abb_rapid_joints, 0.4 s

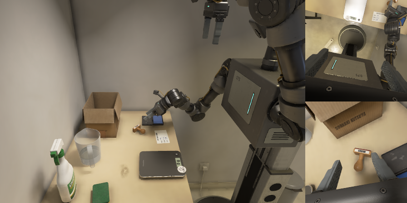R joints 17 17 -20 129 -17 -98 54, 541 -233 1023, 73 -11 -67, -23 -97 -8, 62. L joints 153 0 -114 74 79 115 -38, 316 -6 1513, 0 0 -100, 0 -100 0, 110. Torso joints 824. Camera 574 720 1623, -6 -88 -47, -100 5 3
T_ROB_R: MoveAbsJ [16.6,17.0,-19.5,129.5,-16.8,-97.8,54.4], vmax, fine, tool0;
T_ROB_R: g_MoveTo 61.6;
T_ROB_L: MoveAbsJ [153.2,0.3,-113.7,73.8,79.3,115.0,-37.9], vmax, fine, tool0;
T_ROB_L: g_MoveTo 110.0;
Set_torso [824.5];

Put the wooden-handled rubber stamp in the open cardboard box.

T_ROB_R: MoveAbsJ [20.9,15.5,-26.7,119.3,-19.4,-104.4,64.7], vmax, fine, tool0;
T_ROB_L: MoveAbsJ [153.2,0.1,-113.6,73.7,79.2,114.9,-37.9], vmax, fine, tool0;
